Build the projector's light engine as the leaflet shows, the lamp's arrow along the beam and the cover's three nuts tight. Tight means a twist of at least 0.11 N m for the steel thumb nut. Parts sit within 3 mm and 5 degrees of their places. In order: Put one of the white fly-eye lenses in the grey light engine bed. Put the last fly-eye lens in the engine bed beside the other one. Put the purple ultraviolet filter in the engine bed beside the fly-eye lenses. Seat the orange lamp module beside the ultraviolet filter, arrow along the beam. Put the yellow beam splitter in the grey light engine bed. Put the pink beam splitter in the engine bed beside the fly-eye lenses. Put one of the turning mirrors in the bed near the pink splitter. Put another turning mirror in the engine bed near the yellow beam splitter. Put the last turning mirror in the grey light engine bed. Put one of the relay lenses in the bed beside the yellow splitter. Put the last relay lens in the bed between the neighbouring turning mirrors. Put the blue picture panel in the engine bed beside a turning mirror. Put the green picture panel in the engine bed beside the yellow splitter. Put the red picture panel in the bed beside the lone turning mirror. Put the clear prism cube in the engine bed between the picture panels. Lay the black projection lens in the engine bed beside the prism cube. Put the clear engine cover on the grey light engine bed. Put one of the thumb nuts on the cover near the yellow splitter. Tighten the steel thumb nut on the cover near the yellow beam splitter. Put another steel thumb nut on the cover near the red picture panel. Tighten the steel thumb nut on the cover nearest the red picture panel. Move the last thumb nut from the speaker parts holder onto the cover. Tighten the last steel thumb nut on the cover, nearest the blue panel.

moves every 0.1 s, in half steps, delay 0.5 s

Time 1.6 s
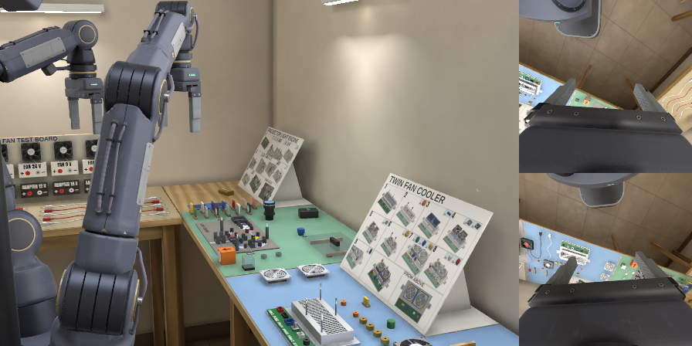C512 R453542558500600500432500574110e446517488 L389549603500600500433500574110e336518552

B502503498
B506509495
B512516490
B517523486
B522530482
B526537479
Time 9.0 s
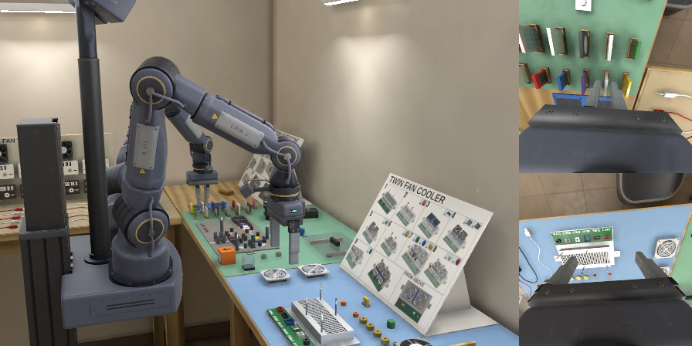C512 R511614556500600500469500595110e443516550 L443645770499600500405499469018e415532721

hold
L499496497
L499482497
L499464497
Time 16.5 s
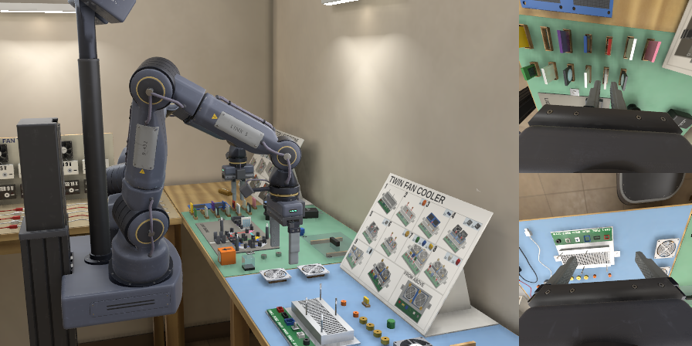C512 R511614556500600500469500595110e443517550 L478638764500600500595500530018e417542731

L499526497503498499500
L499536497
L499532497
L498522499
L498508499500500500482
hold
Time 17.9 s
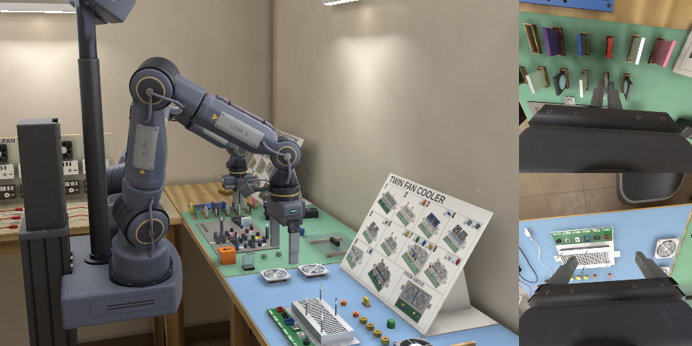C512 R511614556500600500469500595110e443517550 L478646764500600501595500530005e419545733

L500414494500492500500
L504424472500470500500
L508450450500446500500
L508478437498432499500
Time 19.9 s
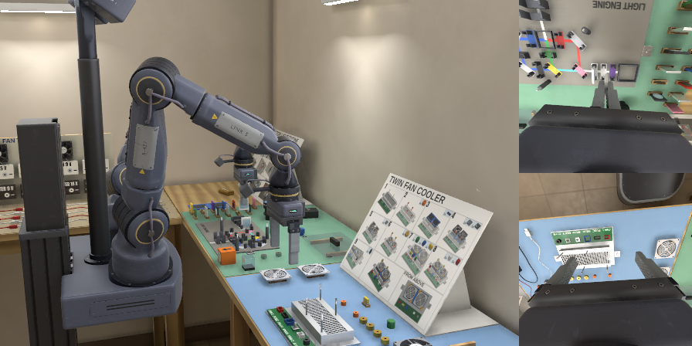C512 R511614556500600500469500595110e443517550 L484632724500600501472499596004e420528712

hold
hold
L498498499501498498500
L498500499
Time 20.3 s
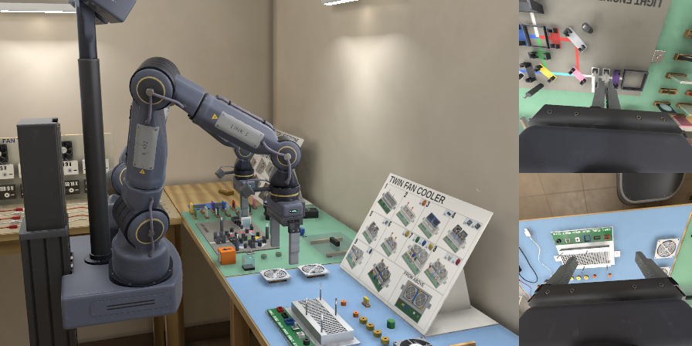C512 R511614556500600500469500595110e443517550 L484640724500600501470499595004e425531713

L497502501498500499500
L499506502
L500508500
L498510499
L498510499
L498510499
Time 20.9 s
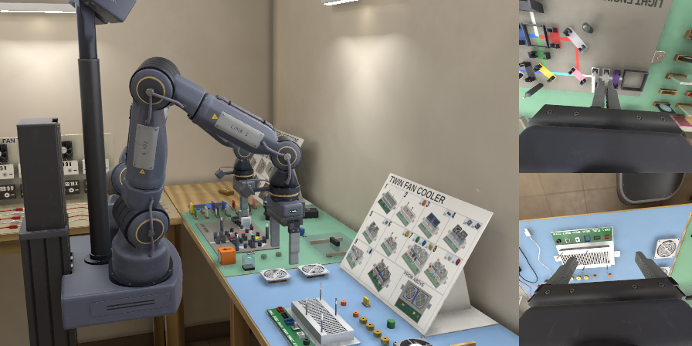C512 R511614556500600500469500595110e443517550 L484640724500600501469499595004e425530713

L498510499
L498512499
L498510499
L498506499
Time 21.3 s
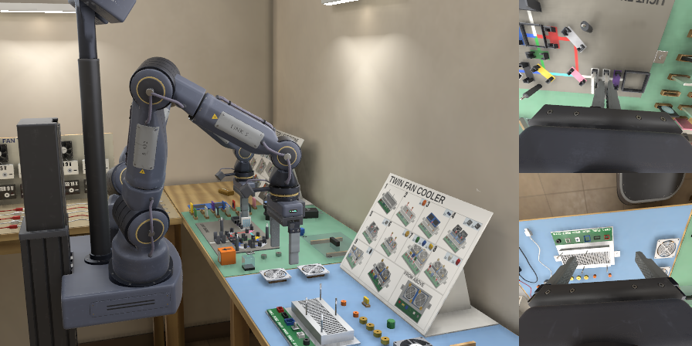C512 R511614556500600500469500595110e443517550 L484642724500600500469500595004e426532714

hold
hold
L498498499
hold
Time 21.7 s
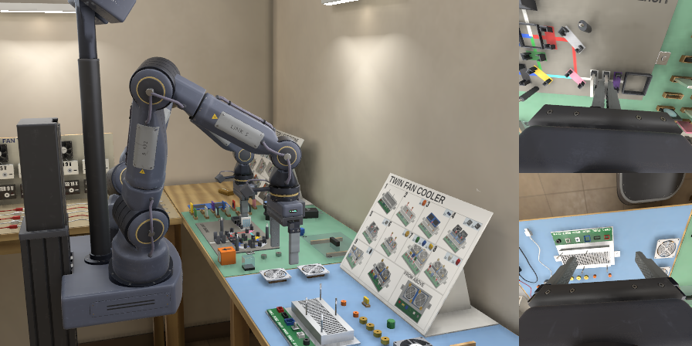C512 R511614556500600500469500595110e443517550 L484644724500600500470500595004e427532715

hold
hold
L498500499500500500515
L498500499500500500508
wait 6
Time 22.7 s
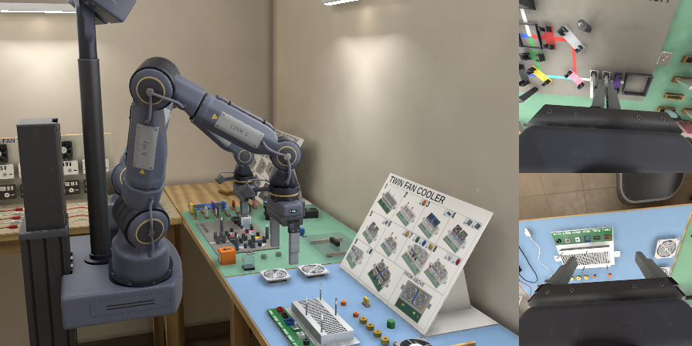C512 R511614556500600500469500595110e443517550 L484645724500600500470500595004e427533715

L500492500
L500480500
L496462505501494498500
L485444518501482498500
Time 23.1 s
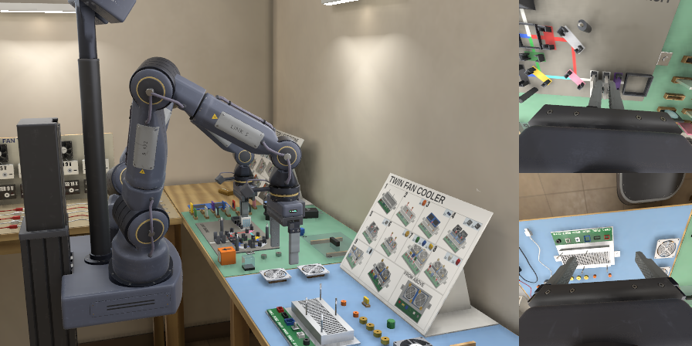C512 R511614556500600500469500595110e443517550 L484645724500600500470500595012e427533715

L474444535500468500506
L463466554500450500500
L453490568500438500500
L449498575500430500500
L448500577500430500500
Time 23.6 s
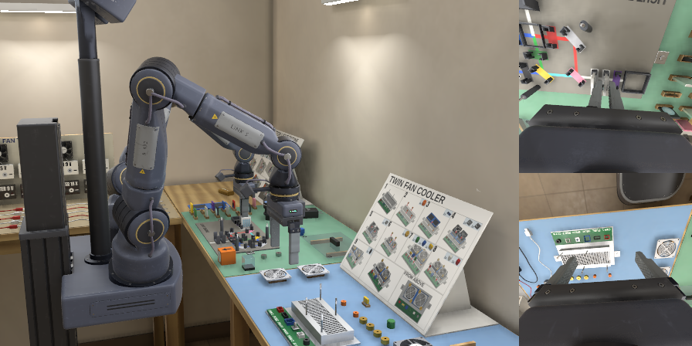C512 R511614556500600500469500595110e443517550 L484641724500600500468500595012e425531714

L449498575500430500500
L449500573498432499500
L451498574500432500500
L449500575500432500500
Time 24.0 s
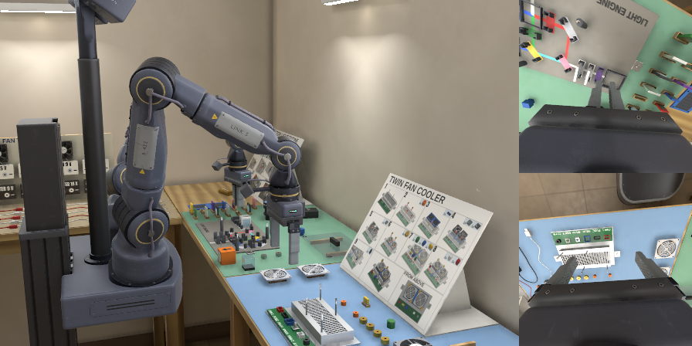C512 R511614556500600500469500595110e443517550 L478634734501600500440500580018e418528713

L449498573500432500500
L449500573500434500500
L454502566500438500500
L462510556500448500500
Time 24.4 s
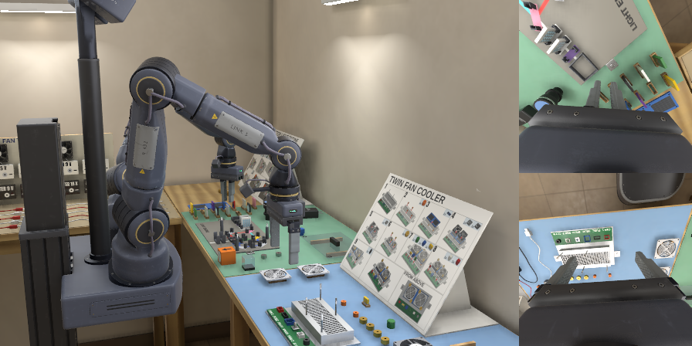C512 R511614556500600500469500595110e443517550 L468634750501600500409501542018e416528715

L477520532500470500500
L491522514502486501500
L497514501
hold
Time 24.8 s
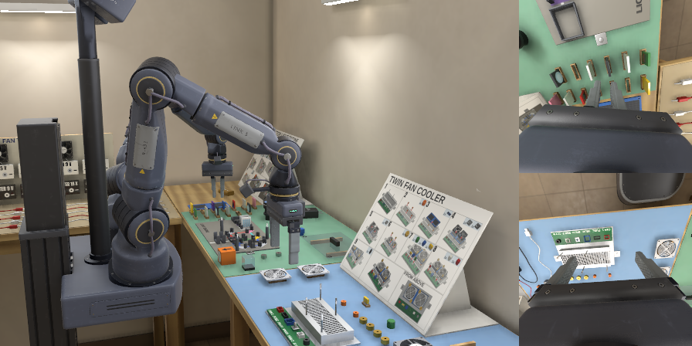C512 R511614556500600500469500595110e443517550 L457634767501600500401501489018e416531719

hold
L498498499
L498504499500502500500
L499516497
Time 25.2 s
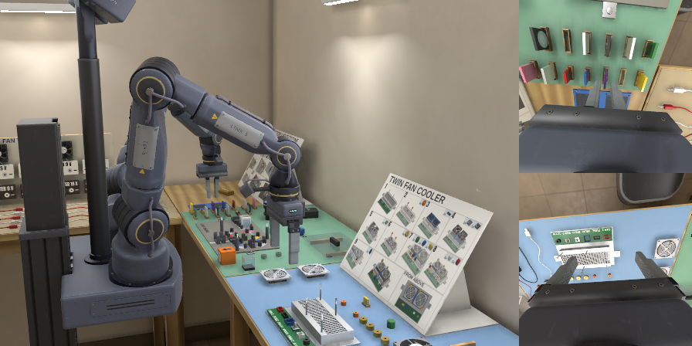C512 R511614556500600500469500595110e443517550 L453638774500600500405500469018e417533721

L501528498500502500500
L501534498500502500500
L498530499
L498516499
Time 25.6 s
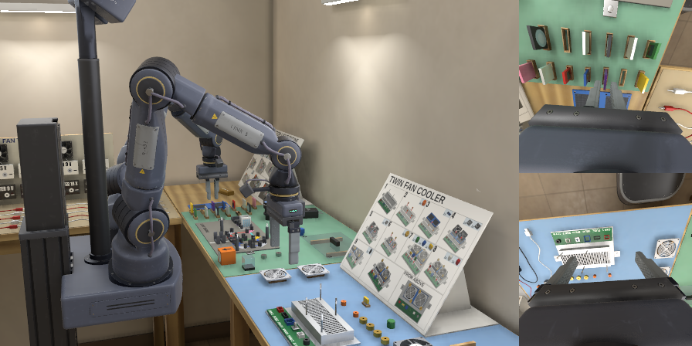C512 R511614556500600500469500595110e443517550 L453638773500600500405500469018e417533721

L499506497500500500482
hold
L498498499
hold
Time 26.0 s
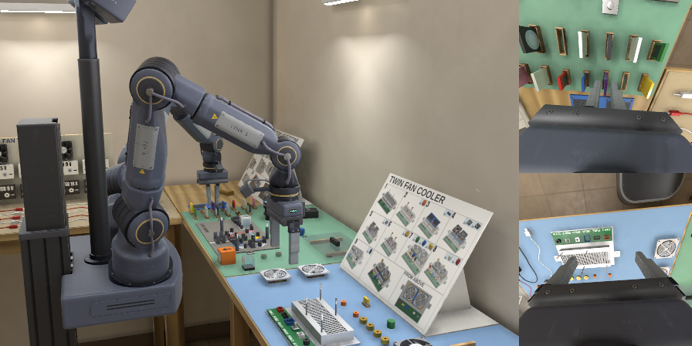C512 R511614556500600500469500595110e443517550 L453644773500600500405500470018e419535723

hold
hold
L498492499
L499478497
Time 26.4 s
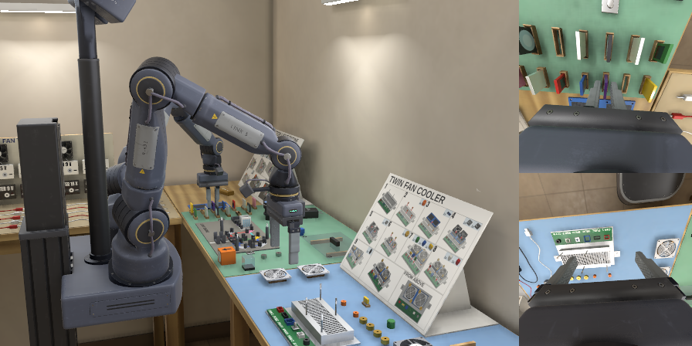C512 R511614556500600500469500595110e443517550 L453646773500600500405500470015e420536724

L499454497
L501428496500504500500
L509418486500516500500
L525436462500538500500
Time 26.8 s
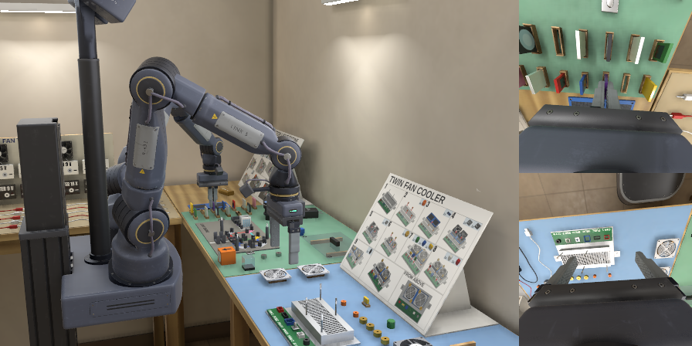C512 R511614556500600500469500595110e443517550 L453646773500600500405500470004e420536724

L537466441500558500500
L545486431500568500500
L545496429500572500500
L547498430500572500500
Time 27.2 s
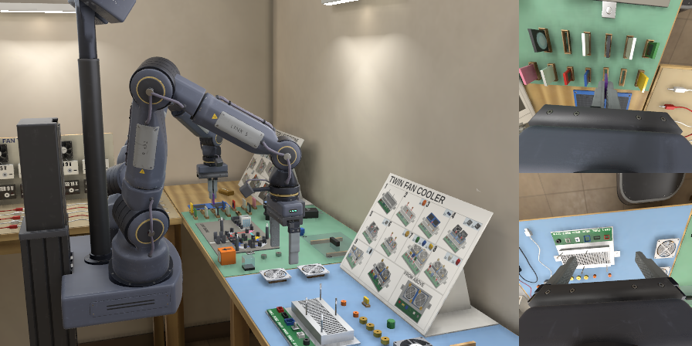C512 R511614556500600500469500595110e443517550 L453635773500600500404500472004e417533721

L547498430498572499500
L547498432498570499500
L545500431500570500500e504500500
L545498431500570500500
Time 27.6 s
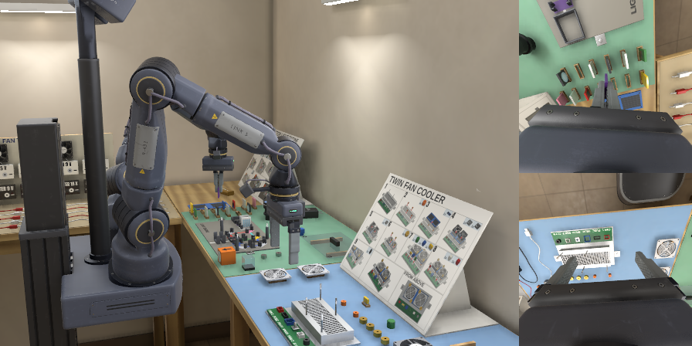C512 R511614556500600500469500595110e443517550 L462629760500600500402500519004e414527714

L542500432500568500500
L543502435500566500500
L538512444500558500500
L525534460500540500500
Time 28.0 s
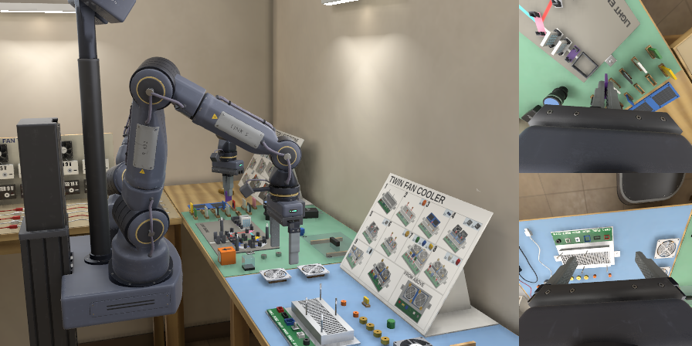C512 R511614556500600500469500595110e443517550 L471629747500600500420500560004e415527713

L515548478498524499500
L505546491
L499536497
L496518499
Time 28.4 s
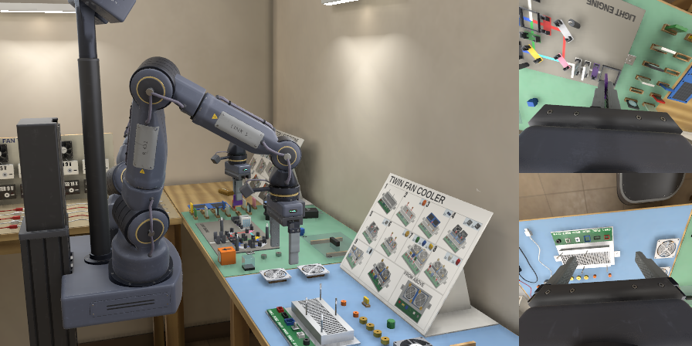C512 R511614556500600500469500595110e443516550 L479629734500600500456500590004e417527713

hold
hold
hold
L500500500503500499500
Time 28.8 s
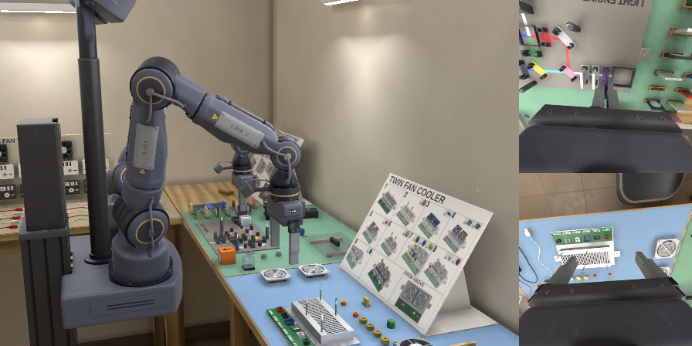C512 R511614556500600500469500595110e443516550 L482639730500600499470501596004e423531715

L500502500
L498506499
L498510499
L498510499
L498510499
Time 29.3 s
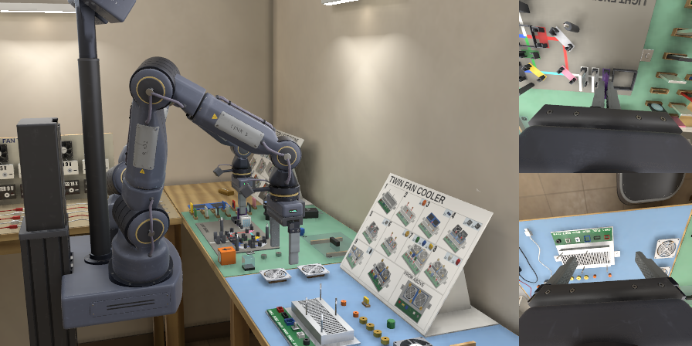C512 R511614556500600500469500595110e443516550 L482640729500600499470501595004e423531715

L498510499
L498512499
L500510500
L500510500
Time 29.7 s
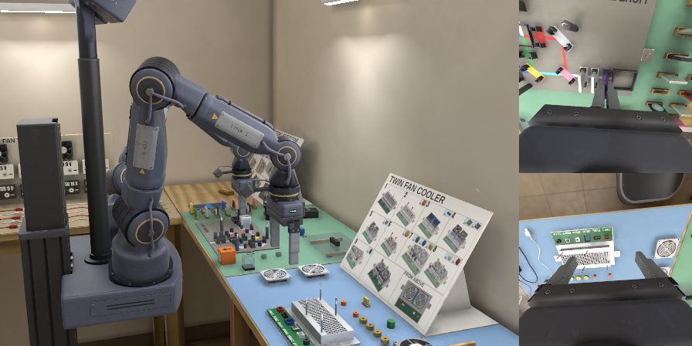C512 R511614556500600500469500595110e443516550 L482641730500600500470500595004e424531715

L498506499
L498502499
L498498499
hold
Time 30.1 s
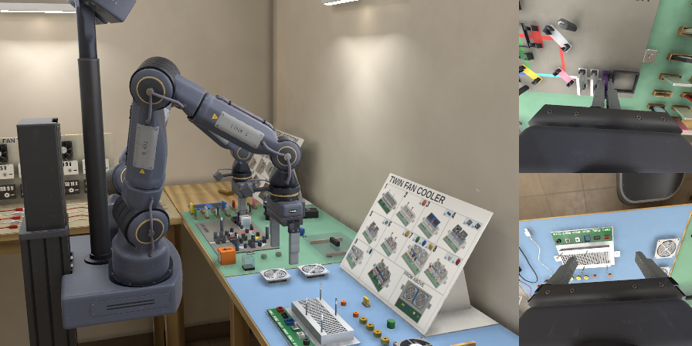C512 R511614556500600500469500595110e443516550 L482644730500600500470500595004e425532716

hold
hold
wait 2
L498500499500500500515
L498500499500500500508
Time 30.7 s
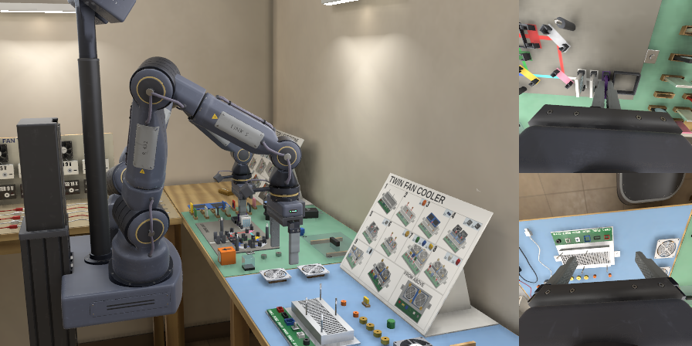C512 R511614556500600500469500595110e443516550 L482645730500600500470500595004e426533716

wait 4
L498492499
L498476499
L498458489
L497446463
L494450430500498500540
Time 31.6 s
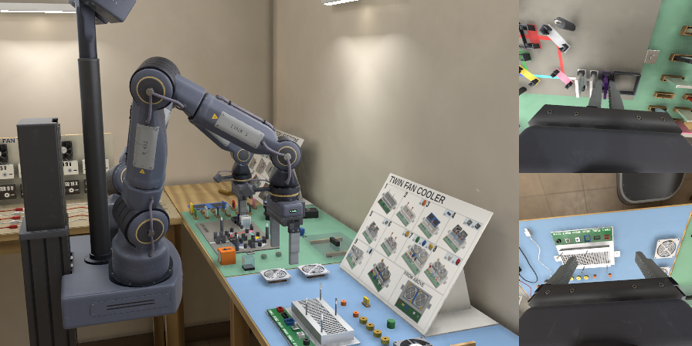C512 R511614556500600500469500595110e443516550 L482645730500600500470500595012e426533716

L490470396500498500540
L487490374500498500540
L486498365500500500540
L487498363500500500540
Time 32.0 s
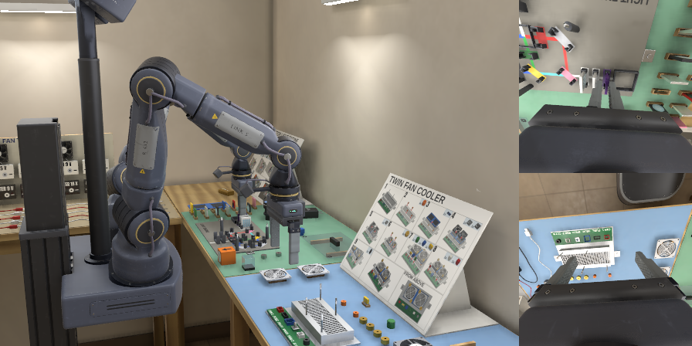C512 R511614556500600500469500595110e443516550 L482639728501600500470500595012e424531715

L486500365499500502527
L487500367
L488500365
L486500365498498499500
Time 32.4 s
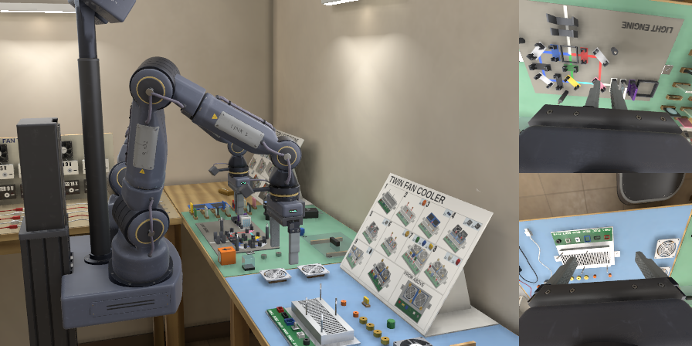C512 R511614556500600500469500595110e443516550 L480634707501600501469499595026e420525707

L487500367
L486500371
L488502378
L489508398
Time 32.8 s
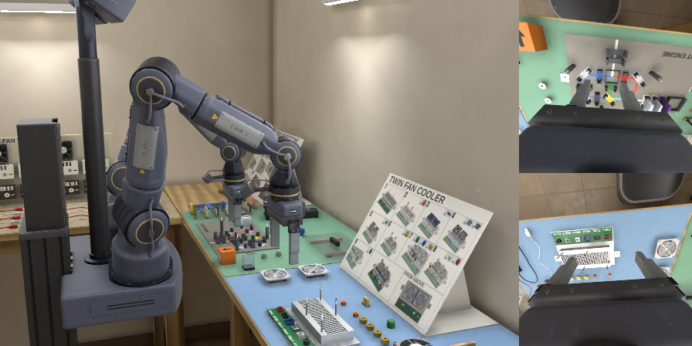C512 R511614556500600500469500595110e443516550 L477634679500600501469499595060e423522699

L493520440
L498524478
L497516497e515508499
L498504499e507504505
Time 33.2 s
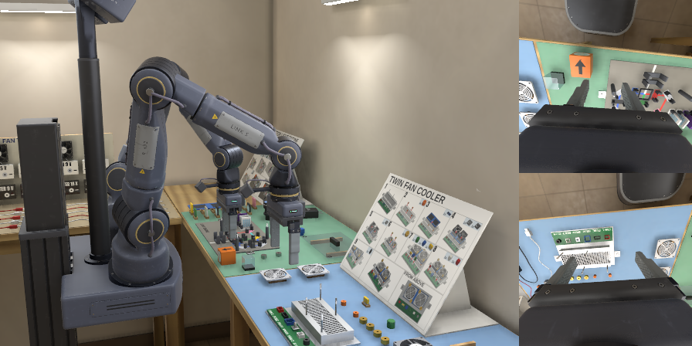C512 R511614556500600500469500595110e443516550 L474634652500600501468499595060e430521688

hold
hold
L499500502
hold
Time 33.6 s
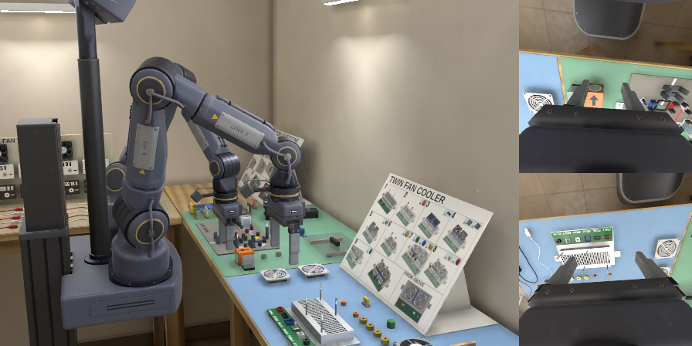C512 R511614556500600500469500595110e443516550 L473638641500600501468499595060e436522679

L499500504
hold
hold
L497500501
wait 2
